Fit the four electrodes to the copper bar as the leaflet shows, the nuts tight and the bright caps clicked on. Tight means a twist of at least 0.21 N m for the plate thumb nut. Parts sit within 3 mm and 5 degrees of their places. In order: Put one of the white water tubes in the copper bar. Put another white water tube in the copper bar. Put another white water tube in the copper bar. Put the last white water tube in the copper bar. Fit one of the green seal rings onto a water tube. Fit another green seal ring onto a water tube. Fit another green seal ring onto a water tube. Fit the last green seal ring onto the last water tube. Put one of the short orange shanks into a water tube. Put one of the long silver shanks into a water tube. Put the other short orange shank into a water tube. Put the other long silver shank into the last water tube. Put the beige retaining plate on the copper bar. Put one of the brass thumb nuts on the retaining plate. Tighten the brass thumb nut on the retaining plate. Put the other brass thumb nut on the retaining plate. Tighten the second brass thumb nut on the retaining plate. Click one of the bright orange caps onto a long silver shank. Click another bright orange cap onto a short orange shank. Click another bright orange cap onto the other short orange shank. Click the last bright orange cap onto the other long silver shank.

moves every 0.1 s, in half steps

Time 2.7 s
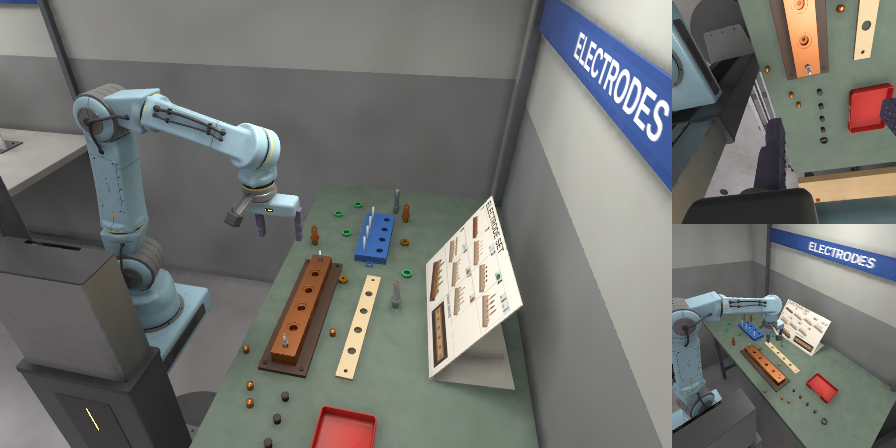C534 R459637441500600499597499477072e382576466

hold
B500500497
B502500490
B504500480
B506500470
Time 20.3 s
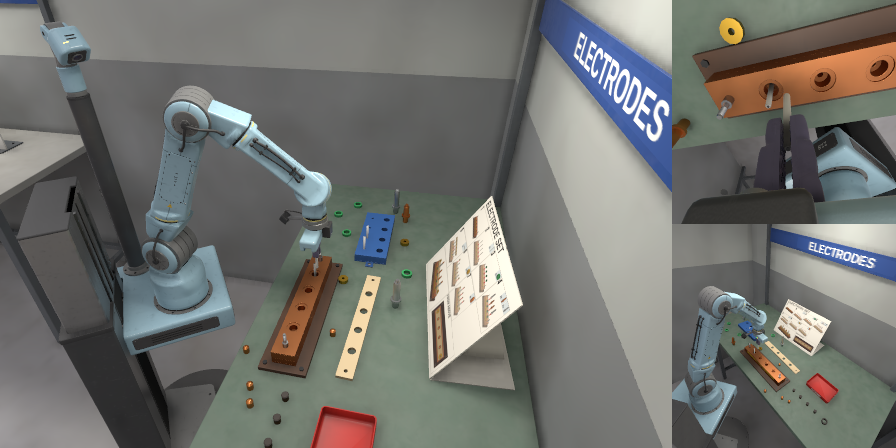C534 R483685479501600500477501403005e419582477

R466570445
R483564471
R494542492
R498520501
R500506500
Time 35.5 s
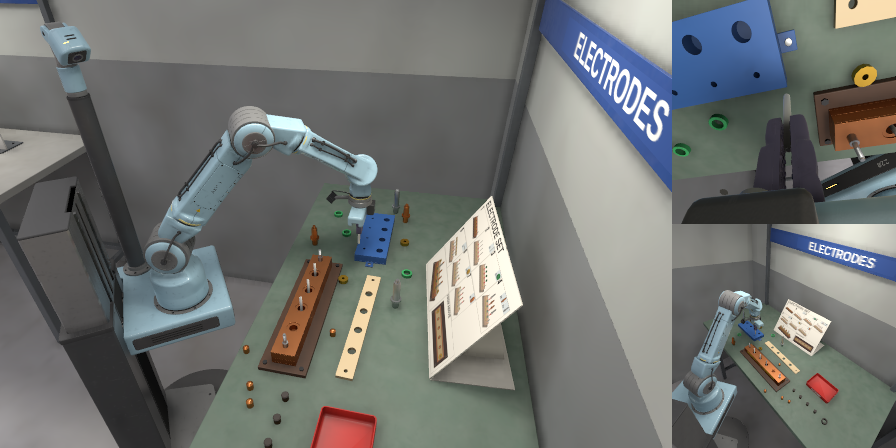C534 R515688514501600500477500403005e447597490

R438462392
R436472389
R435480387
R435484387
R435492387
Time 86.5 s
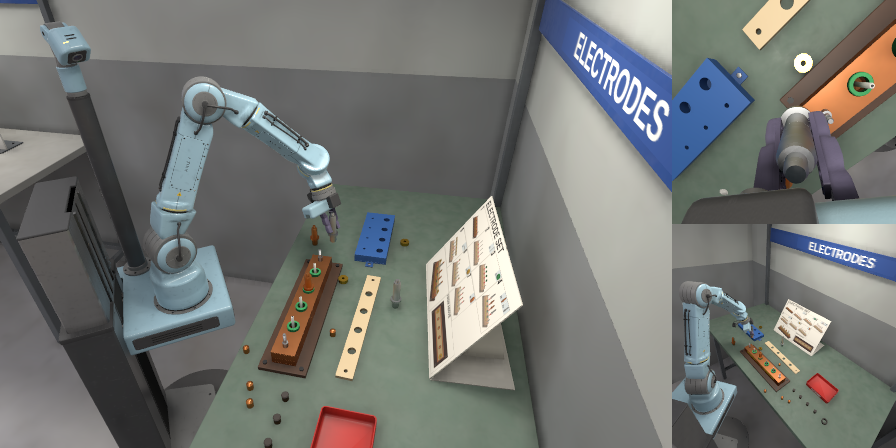C534 R496680504530590469426502433019e419584508

R427504397498544501500
R443510420498538501500
R464514449498528501500
R485512477498518501500
hold
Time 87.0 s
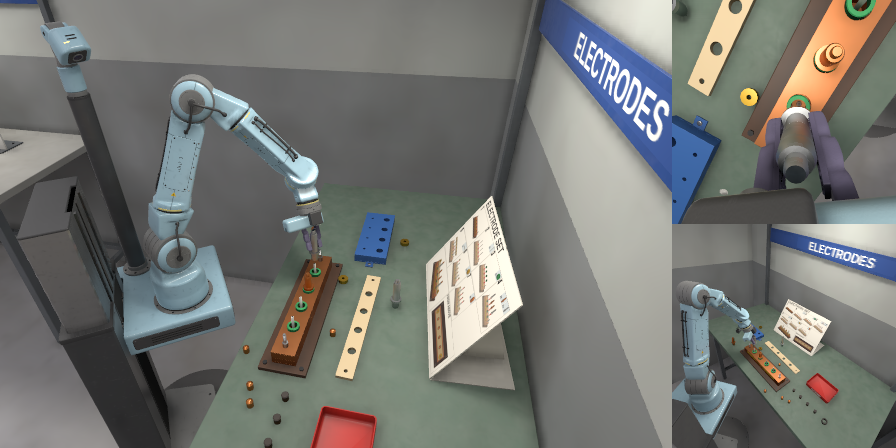C534 R485683488520590462411501455019e415582503

R499500498
hold
hold
R500506500
R500516500501500502500
R500522500
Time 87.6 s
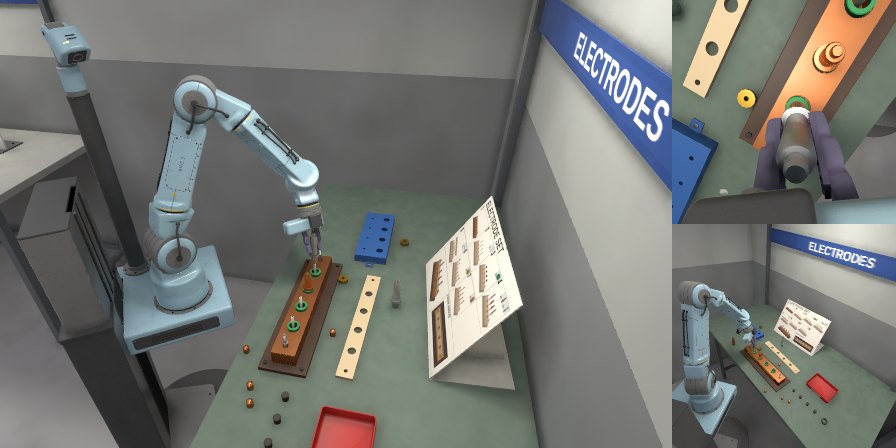C534 R485686488519591462411500455019e416582504

R500522500
R498524501
R500530500
R501534502
R500534500
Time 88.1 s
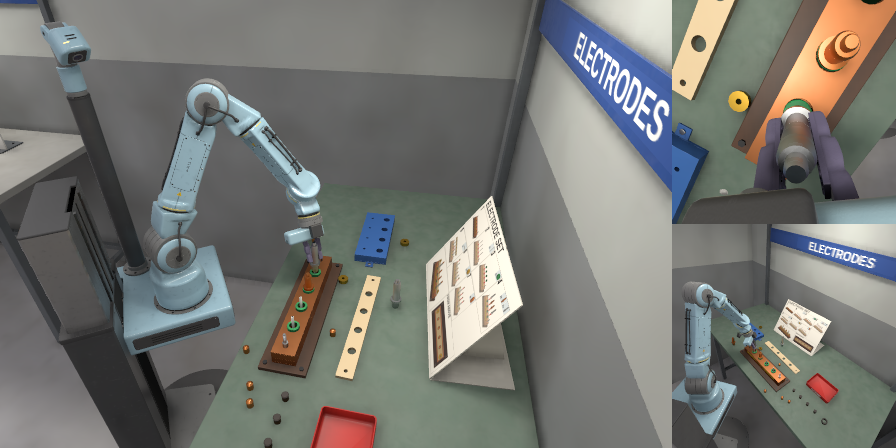C534 R485694488519591462411500455019e422585508

R498530501
R498528501
R500522500
R500514500
R500506500
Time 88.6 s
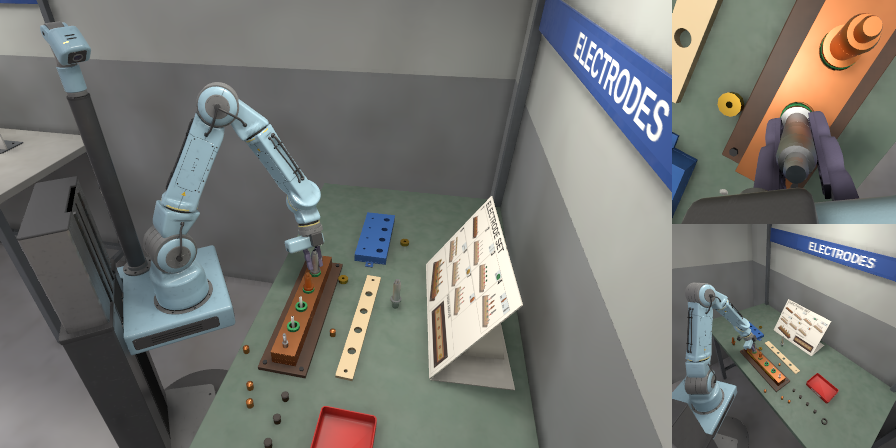C534 R485700488519591463411500455019e426588512

R500502500
hold
hold
R502502499500500500513
R503502501
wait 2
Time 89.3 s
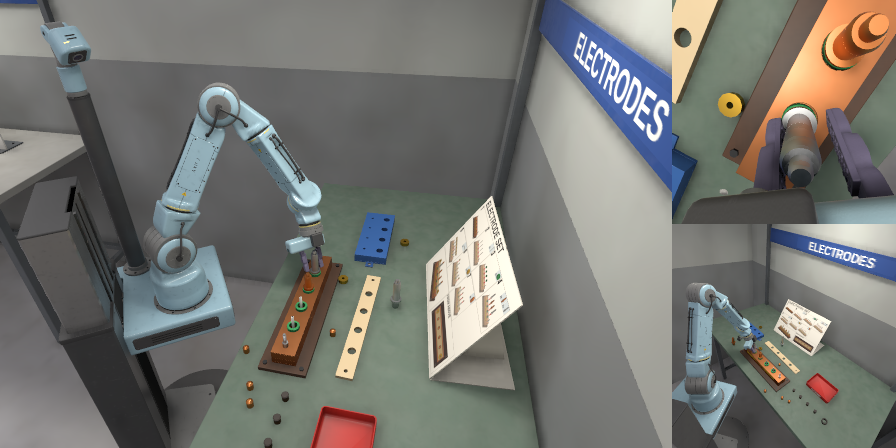C534 R486701489519591462411500455032e427589512

hold
hold
hold
R501478502
R501452502
R502418503501498502500
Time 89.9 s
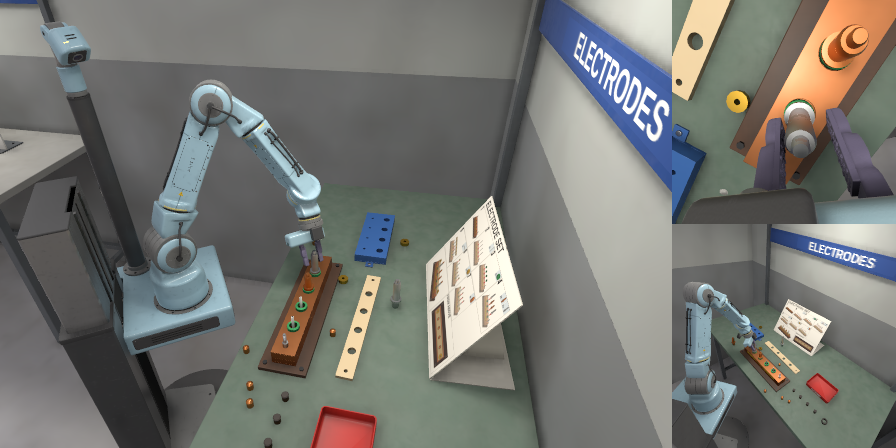C534 R486693489519591463411500455032e423586510

R503400512504492502500
R499426553512472507500
R496466599519452514500
R494506621519446518500
R491530628519448518500
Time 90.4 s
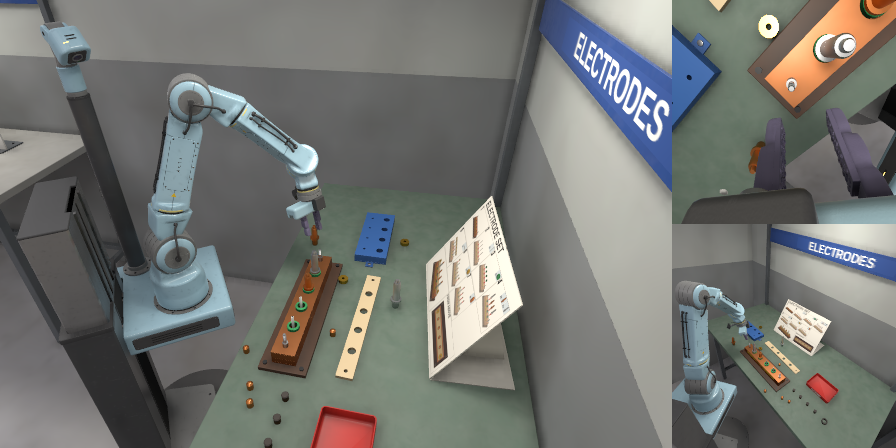C534 R485682510519597482432499427032e413581502

R490546626517450518500
R489552622515450519500
R488554609513452520500
R489552596512456521500
R494540567507466517500e551528516
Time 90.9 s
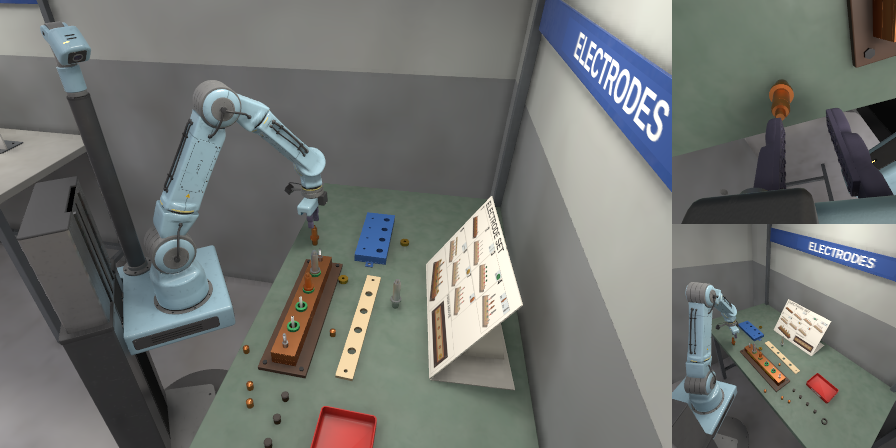C534 R482695540504600498469500405032e426588511

R496528541505476511500
R498514516503488505500
hold
hold
hold
R498522501
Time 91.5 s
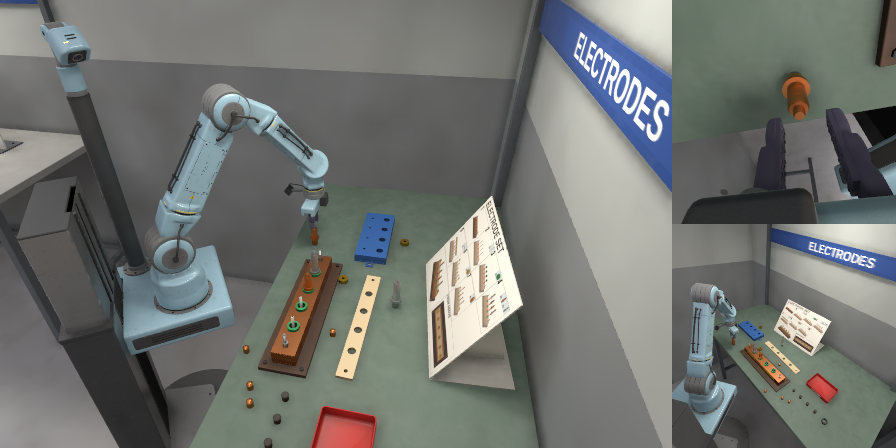C534 R482698543501600500476500403032e431591512

R498544501
R502550499
R499544496500498500468
R498528494
R498512497
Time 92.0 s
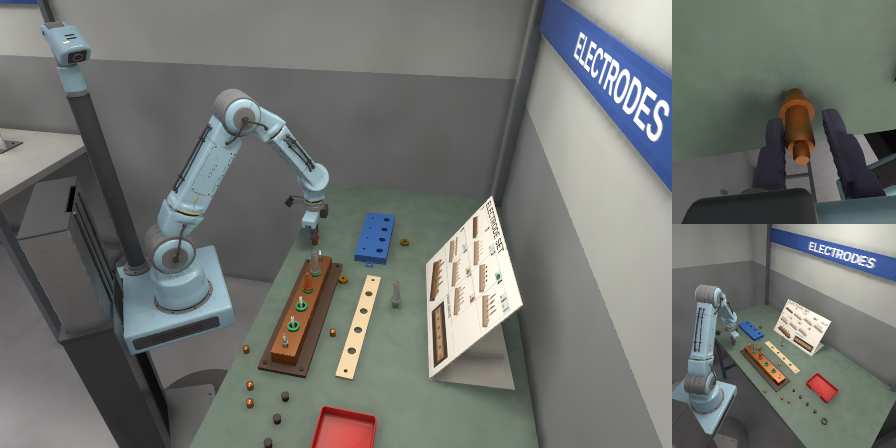C534 R481708543501600500477500403030e437595515

hold
R500500500
hold
hold
hold
hold
